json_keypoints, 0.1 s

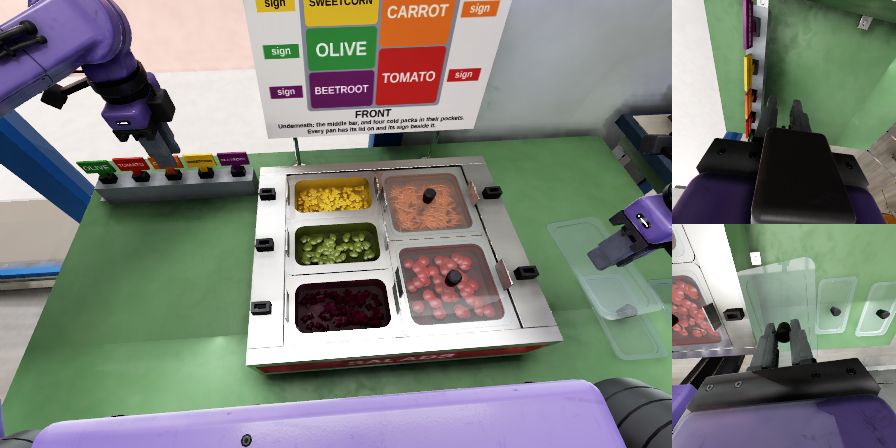R 286 -409 965, 0 0 -100, 11 -99 0, 21. L 526 258 973, 1 0 -100, -100 0 -1, 21. Base. Head -4 58. Camera 118 -5 1364, 53 -4 -85, -7 -100 0
{"right": {"points": [285.8, -408.5, 1084.6, 283.8, -388.9, 964.5, 288.1, -429.2, 964.7]}, "left": {"points": [525.1, 257.6, 1093.1, 505.5, 257.6, 973.0, 546.6, 257.5, 973.3]}, "base": [0.0, 0.0, 0.000], "head": [-0.071, 1.012]}

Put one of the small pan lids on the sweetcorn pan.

{"right": {"points": [312.8, -363.7, 1088.4, 310.0, -354.8, 968.3, 316.0, -373.8, 968.4]}, "left": {"points": [525.7, 258.0, 1092.3, 506.0, 258.0, 972.2, 547.1, 257.9, 972.5]}, "head": [-0.071, 1.010]}
